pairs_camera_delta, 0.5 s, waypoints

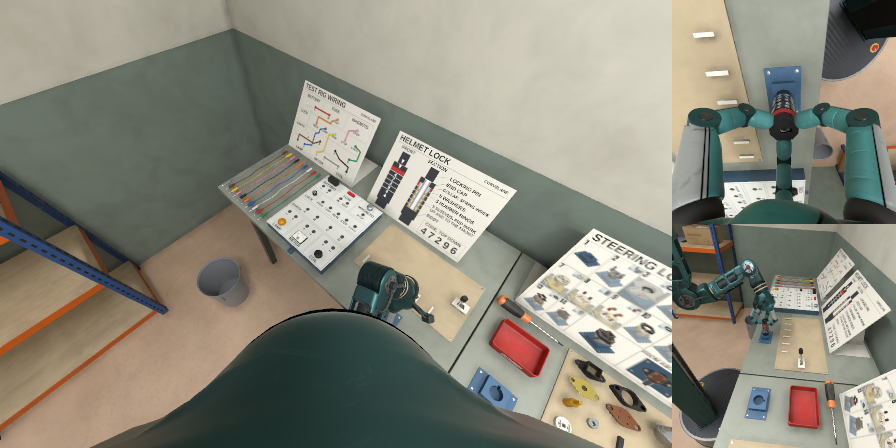R 154 234 733, 0 57 82, -97 18 -13, 28, tips 0 -22 135, 19 11 136, -19 11 135. Base. Camera 833, 0 -57 -82

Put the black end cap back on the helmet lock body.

position x=+0 y=+2 z=+3 grip=+6 thumb thumb_x=+0 thumb_y=-3 thumb_z=+0 index index_x=+3 index_y=+2 index_z=+0 middle middle_x=-3 middle_y=+2 middle_z=+0 | base forward=+0 left=+0 turn_left=+0.0
